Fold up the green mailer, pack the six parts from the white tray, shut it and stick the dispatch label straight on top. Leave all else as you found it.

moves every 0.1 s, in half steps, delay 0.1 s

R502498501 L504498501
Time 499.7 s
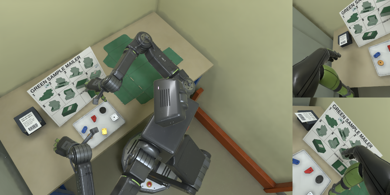C563 R454759376500600500413500550096t515488623i521606624m504606625r487607622l472604602e512717433 L437753305500600500587500450096t515512623i521394624m504394625r487393622l472396602e476728222

R502494501 L504492501
R504480501e498482499 L502480501e500486500
R504464501e498464499 L502464501e498470499
R502452501e499452497 L502450501e498456499
R504446501e501452498 L503444503e502448501
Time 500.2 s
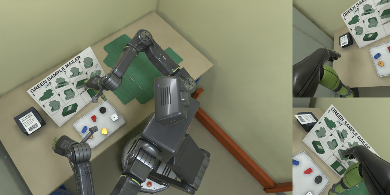C563 R454753376500600500413500550096t515488623i521606624m504606625r487607622l472604602e512713433 L437747305500600500587500450096t515512623i521394624m504394625r487393622l472396602e477724222

R504446501e501454498 L503446503e502450501
R504454501e499458497 L504454501e500460500
R502460501e499460497 L504460499e498466499
R502462501e498460499 L502462501e498468499
R504468499e497464501 L502470501e494476500
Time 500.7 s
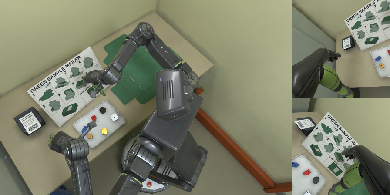C563 R454741376500600500413500550096t515488623i521606624m504606625r487607622l472604602e513700432 L437735305500600500587499450096t515512623i521394624m504394625r487393622l472396602e477711222

R504484499 L504484501
hold
R504500501
hold
hold
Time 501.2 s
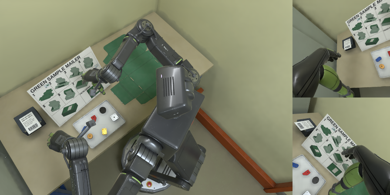C563 R454738376500600500413500550096t515488623i521606624m504606625r487607622l472604602e512696433 L437732305501600500587499450096t515512623i521394624m504394625r487393622l472396602e476708222

hold
B497498493
B491495481
B484491467
B477488454
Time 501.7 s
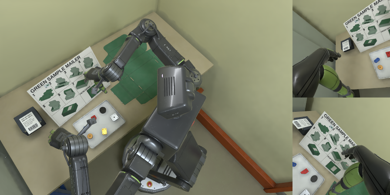C563 R456738379500600500415500552096t515488623i521606624m504606625r487607622l472604602e517696434 L437732308501600500586499448096t515512623i521394624m504394625r487393622l472396602e476707224

B471485443
B467483435
B465482430
B465483428
B465483429
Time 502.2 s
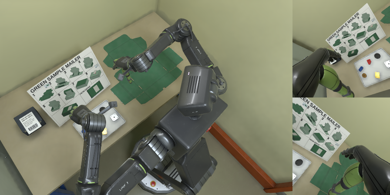C563 R492738399499600500430500572096t515488623i521606624m504606625r487607622l472604602e558696437 L456732334500600500570500429096t515512623i521394624m504394625r487393622l472396602e472707242

B467484433
B471485440
B476487450
B482490463
B488494477
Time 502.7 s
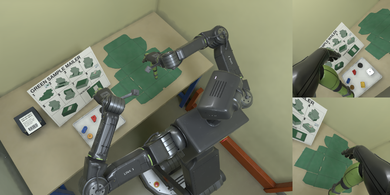C563 R524738408499600500447500585096t515488623i521606624m504606625r487607622l472604602e601696430 L476732353500600500553500415096t515512623i521394624m504394625r487393622l472396602e471708261

B495498490
hold
hold
hold
hold
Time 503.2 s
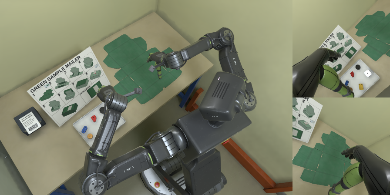C563 R530738409500600500451500587096t515488623i521606624m504606625r487607622l472604602e609696428 L479732356501600500550499413096t515512623i521394624m504394625r487393622l472396602e471708265

hold
hold
hold
hold
hold
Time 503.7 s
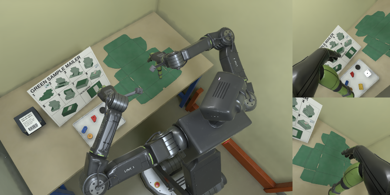C563 R530738409500600500451500587096t515488623i521606624m504606625r487607622l472604602e609696428 L479732356500600500550500413096t515512623i521394624m504394625r487393622l472396602e471707265

hold
R503500497497500501500
R502502490493500502500
R498508482484502503500
R494514475475504506500e500516506
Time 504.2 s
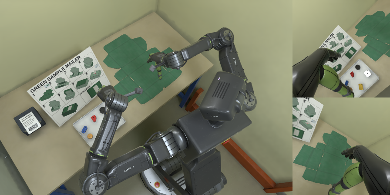C563 R530739407499600496451503587096t515488623i521606624m504606625r487607622l472604602e609696428 L479732356500600500550500413096t515512623i521394624m504394625r487393622l472396602e471707265

R491516467467504509500e502520507
R488516457458506510500e501526509
R487516448450510509500e500534511
R484510439441512510500e500540511
R482502434432516511500e504548512
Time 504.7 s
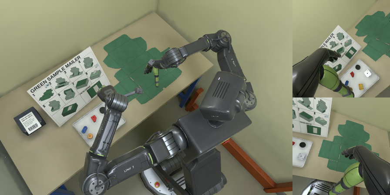C563 R526743395490590458455534583096t515488623i521606624m504606625r487607622l472604602e609703430 L479732356500600500550500413096t515512623i521394624m504394625r487393622l472396602e471707265

R478488432424520510500e504554512
R477472436414524509500e507558511
R474456444406530506500e507562509
R473440458401534504500e510566508
R470424478391536501500e513568505
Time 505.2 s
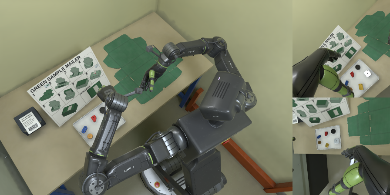C563 R518734376469533411467584543096t515488623i521606624m504606625r487607622l472604602e611718433 L479732356500600500550500413096t515512623i521394624m504394625r487393622l472396602e471707265

R468416507384538496500e516574502
R468410541378540490500e518578498
R469414578371542485500e522582493
R472432618366542481500e523582489
R479458652363538480500e527582484
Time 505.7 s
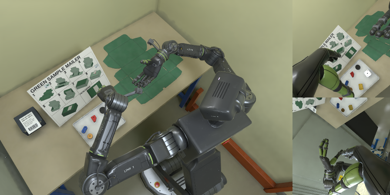C563 R507708388436446446476582448096t515488623i521606624m504606625r487607622l472604602e615737433 L479732356500600500550500413096t515512623i521394624m504394625r487393622l472396602e471707265

R490492679359536478500e528582481
R502532699355534477500e532580476
R516578708351534477500
R529620706350534479500
R536638694366540481500
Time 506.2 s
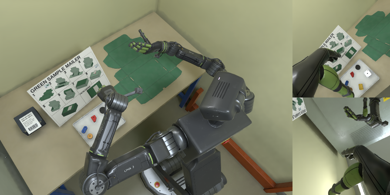C563 R505718444421464549457476413096t515488623i521606624m504606625r487607622l472604602e624758428 L479732356500600500550500413096t515512623i521394624m504394625r487393622l472396602e471707265

R536620669400548483500
R534594645428554480500
R539582625442554479500
R550580608446552478500
R561582590447550481500
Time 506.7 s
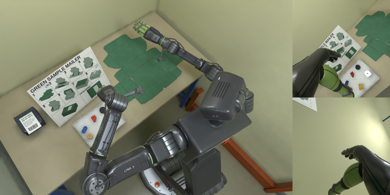C563 R515750487453533582423439480096t515488623i521606624m504606625r487607622l472604602e625766424 L479732356500600500550500413096t515512623i521394624m504394625r487393622l472396602e471708265

R569580574449548483500
R569578557450546484500e483494500
R570574541455546484500e482492502
R570570525457542484500
R566566511458540487500
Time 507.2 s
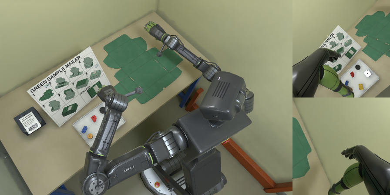C563 R534775504496574567419458542096t515488623i521606624m504606625r487607622l472604602e621765424 L479732356500600500550500413096t515512623i521394624m504394625r487393622l472396602e471708265

R563560502462538488500
R558554493464534489500
R551546489467530490500
R546538485472526490500
R540530483476524491500
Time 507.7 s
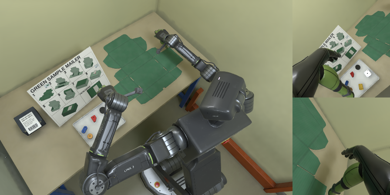C563 R549791502520591537434484573096t515488623i521606624m504606625r487607622l472604602e617765423 L479732356500600500550500413096t515512623i521394624m504394625r487393622l472396602e471708265

R534524483477520492500
R528520482481516493500
R523514485487512495500
R517508489491508497500
R511504493494506498500
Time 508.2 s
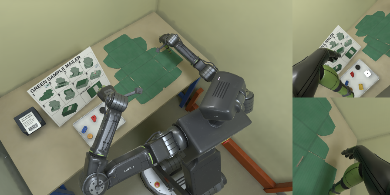C563 R558798497532594514448505585096t515488623i521606624m504606625r487607622l472604602e615764423 L479732356500600500550500413096t515512623i521394624m504394625r487393622l472396602e471708265

hold
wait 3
R504496499
hold
hold
hold
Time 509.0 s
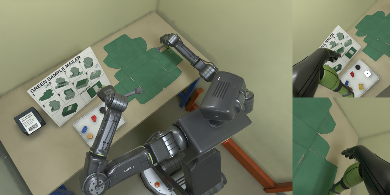C563 R559798496533594512450507586096t515488623i521606624m504606625r487607622l472604602e615764423 L479732356500600500550500413096t515512623i521394624m504394625r487393622l472396602e471708265

hold
L498500499501498498500
L490504503503496497500
L480508508505492493500
R503498499 L472516511506488489500e492530504
L465524515507486486500e491540507
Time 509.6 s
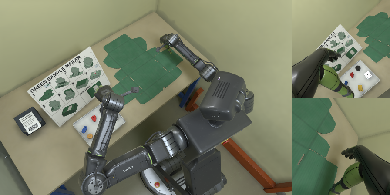C563 R559798496533594512450507586096t515488623i521606624m504606625r487607622l472604602e615764423 L476734357505600502554499416096t515512623i521394624m504394625r487393622l472396602e470711265

L460532522507484486500
L457546529508482484500e485562522
L457558535507480481500e484574532
L463568544502482482500e485574541
L472578554500484483500e486572555
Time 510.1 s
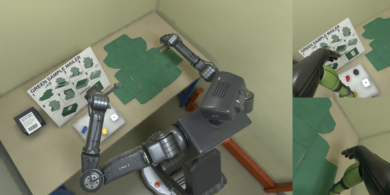C563 R559798496533594512450507586096t515488623i521606624m504606625r487607622l472604602e615764423 L465744364519598510565496424096t515512623i521394624m504394625r487393622l472396602e467727270

L483586564497486484500e489574564
L497592573496488488500e493570576
L511592581493492491500e497562584
L525592584491496495500e501554590
L537586586489500500500e506546594
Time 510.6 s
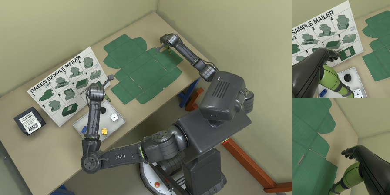C563 R559798496533594512450507586096t515488623i521606624m504606625r487607622l472604602e615764423 L462771385532594509572482433096t515512623i521394624m504394625r487393622l472396602e464745289

L545578587489502507500e509534597
L550566584490504511500e513522594
L553556577490506516500e516514591
L551546570491508518500e519508583
L548536560493508519500e521506576
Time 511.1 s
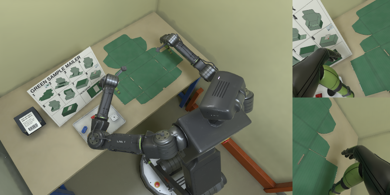C563 R559798496533594512450507586096t515488623i521606624m504606625r487607622l472604602e615764423 L472790406527596499571479433096t515512623i521394624m504394625r487393622l472396602e466754314

L541524551495508519500e520500567
L534518542498508518500e518496556
L528512534499506515500e516494544
L521506525500504511500e512494532
L512502513500502506500
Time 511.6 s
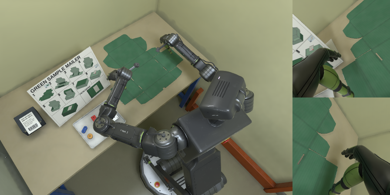C563 R559798496533594512450507586096t515488623i521606624m504606625r487607622l472604602e616764423 L482798419511599492569487429096t515512623i521394624m504394625r487393622l472396602e471753331

hold
L503498499
hold
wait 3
L503496497
hold
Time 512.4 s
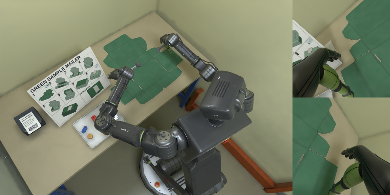C563 R560798496533594512450507586096t515488623i521606624m504606625r487607622l472604602e616764423 L483798421508599492568489428096t515512623i521394624m504394625r487393622l472396602e472753334

hold
R505518498 L504520499
R508542501 L506542500
R510554502 L508552503499502502500
R508552501 L508550503
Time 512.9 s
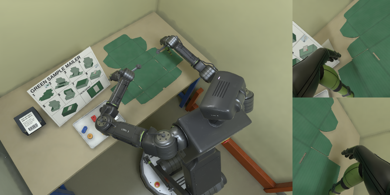C563 R560805497533594511450507586096t515488623i521606624m504606625r487607622l472604602e616766422 L484804421508599492568489428096t515512623i521394624m504394625r487393622l472396602e473755334

R508546501 L508546501502500501500
R507538498 L506538500
R505530498 L503530499
R503522499 L503524499
R503518499 L503520499
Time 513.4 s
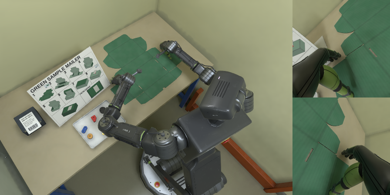C563 R562816497533594511450507586096t515488623i521606624m504606625r487607622l472604602e616769420 L485816422507599492568489428096t515512623i521394624m504394625r487393622l472396602e476760334

R501516498 L500516500
R501510498 L500508500
hold
L501506498
Ri502500500
R503506497i502500500 L503506497m500498501
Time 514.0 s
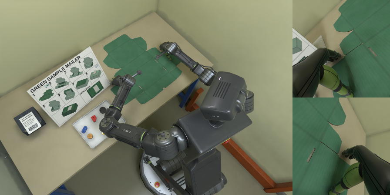C563 R561818497532594513450505586096t515488623i520606624m504606625r487607622l472604602e615770419 L485818422507600494568491427096t515512623i521394624m504395625r487393622l472396602e477762334

R504506489 L508502490
R503502480i503500500 L512500485e495496496
R501500475i503498501 L510500489
R501498475i503496502
R502498484i502495502 Lm501503500
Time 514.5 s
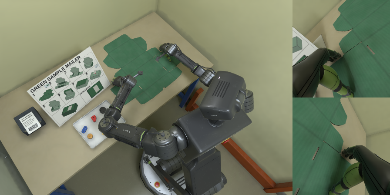C563 R561818495532594513450505586096t515488623i521609623m504606625r487607622l472604602e617772418 L487818421507600493568491428096t515512623i521394624m504390625r487393622l472396602e476761333

R503498492 L502500494m501504500
Ri501496501
Lm500504501
B499500500
Ri501500500 B491498498
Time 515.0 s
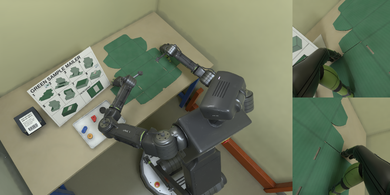C563 R561818493532594512450506586096t515488623i522603625m504606625r487607622l472604602e618773418 L487818421507600493568490427096t515512623i521394624m505392625r487393622l472396602e476761333

Ri501501500 Lm499504501 B478494496
Ri501501500 B469491495
Lm500507501 B471492495
Ri500499500 B483496497
hold
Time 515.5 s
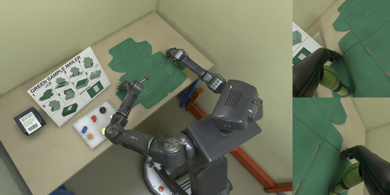C563 R574817483532594512451506587096t515488623i523605624m504606625r487607622l472604602e628773409 L498817412506600493567491426096t515512623i521394624m504396625r487393622l472396602e484761326

Ri499500500 Lm500498500
Ri500503499 Lm500496500
Lm500492500
Ri501504499 Lm500490500
Ri502503499 Lm500489500
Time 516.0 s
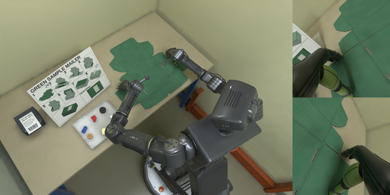C563 R572818484532594512451506587096t515488623i520605625m504606625r487607622l472604602e628772408 L497817413507600493567491426096t515512623i521394624m504400625r487393622l472396602e485761326

Ri501502499 Lm500490499
Ri501500500 Lm500492499
hold
R501498498500500500500 L501498498500500500500
R506500489i501499500 L504500489
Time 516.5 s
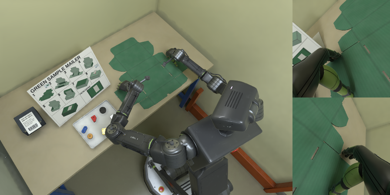C563 R573818484533594512451506587096t515488623i521607624m504606625r487607622l472604602e628772408 L497817413506600493567491426096t515512623i521394624m504391625r487393622l472396602e485761325

R512500473498498499500 L511504476498498499500m500499500
R520500458i501498501 L517504459496498499500m499504501
R526500448i501496502 L523504449m499508502
R528500442 L525504443m499510502
R527500437498502499500i500495502 L526504439497502497500m500510502
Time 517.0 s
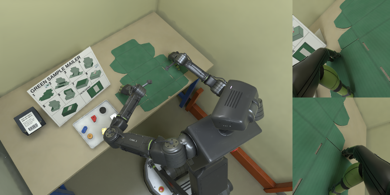C563 R577818475532594512450506586096t515488623i521608623m504606625r487607622l472604602e635778405 L501817405506600494568491427096t515512623i521394624m504387624r487393622l472396602e483762321

R528500436 L528504436m500509502
R530500436499502497500i500496501 L528504436497502497500m500508502e487498461
R529500438499502497500 L526506439496502499500m500508502e489496466
R527500444498502499500 L525506443496502499500
R522502451498502499500 L523506449
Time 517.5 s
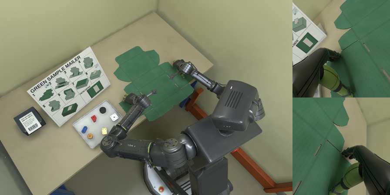C563 R585818459533594512452506587096t515488623i520605624m504606625r487607622l472604602e647785398 L507817390505600494566492426096t515512623i521394624m503394625r487393622l472396602e480763310

R520502458i501498501 L520506456497502497500
R512500473 L513506471m501505501
Ri502497501
R498482499i502496501 L501488498
R495458502497498501500i502496501 L495466509
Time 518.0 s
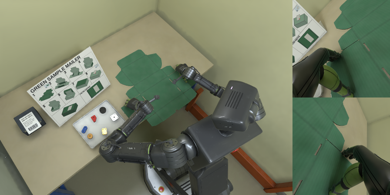C563 R588818452533594511452506588096t515488623i520606624m504606625r487607622l472604602e652787394 L510817383505600494566492425096t515512623i521394624m504394625r487393622l472396602e479763304

R482452479500488506500i500499500 L480456537497502497500m500500501
R469468440502476513500i499503500 L468466565495504496500m500496499
R460484417500470517500e523514477 L462478582496506494500e503482556
R459490413502468518500e523514477 L459486589496508494500m500497499
R458492412502468518500i500501500e521514471 L456490591496508494500
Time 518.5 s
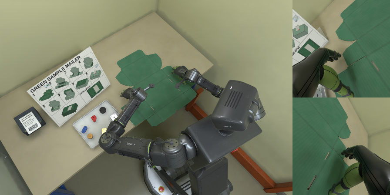C563 R580810439521596517437500577096t515488623i521605624m504606625r487607622l472604602e654788392 L502810398509599489562486423096t515512623i521394624m504395625r487393622l472396602e479759313

R459494415499468519500 L456490591498506495500
R459492415499468519500 L456488591497506497500
R459492413501468520500 L459490589497506497500
R459492415501468520500 L460490587498506495500
R461494415500470517500 L460490586499506497500
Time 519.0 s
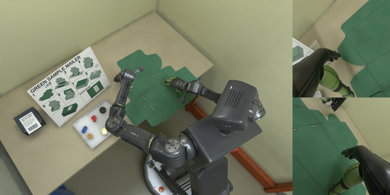C563 R569808418500598521419488557096t515488623i521606624m504606625r487607622l472604602e660792384 L491808421514598484557479420096t515512623i521394624m504394625r487393622l472396602e485754333

R465494428501474515500 L465492572499504497500
R474494444500480513500 L474494552499504497500
R485496465499488508500 L487496529
R495498485 L496496511
hold
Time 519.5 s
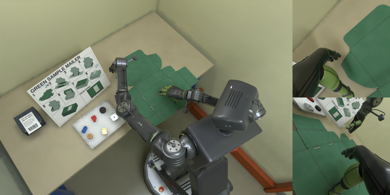C563 R560807401483597519411477538096t515488623i521606624m504606625r487607622l472604602e661794379 L483807438517597481552475419096t515512623i521394624m504394625r487393622l472396602e497748351

hold
hold
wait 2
R500500500
hold
hold
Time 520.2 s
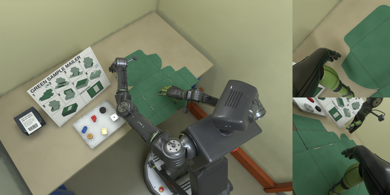C563 R560807401483597519411477539096t515488623i521606624m504606625r487607622l472604602e661794379 L483807438516597482553476419096t515512623i521394624m504394625r487393622l472396602e497748351

L511500470501498503500
L521500442503498503500
L529502419505496504500e438526418
L535504409504496506500e444520414
L538506403502496505500e454516415
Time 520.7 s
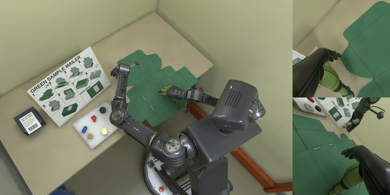C563 R560807401483597519411477539096t515488623i521606624m504606625r487607622l472604602e661794379 L486807428514598485555479419096t515512623i521394624m504394625r487393622l472396602e488752339

L537504405505496504500
L537504405505496504500
L537506405502496505500
L539504406502494505500
L537508411502496505500
